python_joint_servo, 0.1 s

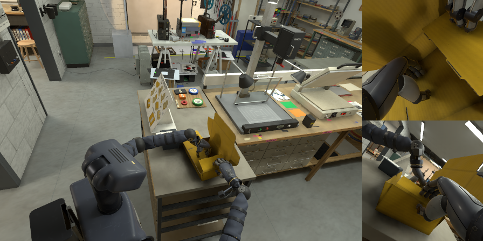R joints 55 16 -45 66 112 -50 -66, 636 57 936, 15 67 -72, 15 71 69, 26, tips 16 33 121, 21 73 125, 4 75 124, -12 77 122, -28 79 110. L joints 57 34 -46 82 48 -71 18, 671 209 877, 0 -1 -100, -97 26 0, 43, tips 13 -18 124, 21 -75 125, 4 -76 125, -12 -77 121, -27 -79 109. Torso joints 630. Base. Camera 12 -384 1860, 47 62 -63, 83 -56 8
right.servo_j([0.953, 0.272, -0.787, 1.157, 1.947, -0.879, -1.160])
right.gripper.move(0.026)
right.move_thumb(0.016, 0.033, 0.121)
right.move_index(0.021, 0.073, 0.125)
right.move_middle(0.004, 0.075, 0.124)
right.move_ring(-0.012, 0.077, 0.122)
right.move_little(-0.028, 0.079, 0.110)
left.servo_j([0.993, 0.595, -0.803, 1.427, 0.837, -1.246, 0.309])
left.gripper.move(0.043)
left.move_thumb(0.013, -0.018, 0.124)
left.move_index(0.021, -0.075, 0.125)
left.move_middle(0.004, -0.076, 0.125)
left.move_ring(-0.012, -0.077, 0.121)
left.move_little(-0.027, -0.079, 0.109)
torso.move(0.630)
base.move(0.000, 0.000, 0.000)

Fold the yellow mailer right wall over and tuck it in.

right.servo_j([0.994, 0.266, -0.836, 1.134, 1.901, -0.891, -1.102])
right.gripper.move(0.045)
right.move_thumb(0.015, 0.013, 0.125)
right.move_index(0.021, 0.075, 0.125)
right.move_middle(0.004, 0.075, 0.125)
right.move_ring(-0.012, 0.076, 0.122)
right.move_little(-0.028, 0.078, 0.110)
left.servo_j([0.984, 0.592, -0.805, 1.415, 0.833, -1.229, 0.304])
left.gripper.move(0.040)
left.move_thumb(0.015, -0.020, 0.124)
left.move_index(0.021, -0.074, 0.125)
left.move_ring(-0.012, -0.078, 0.121)
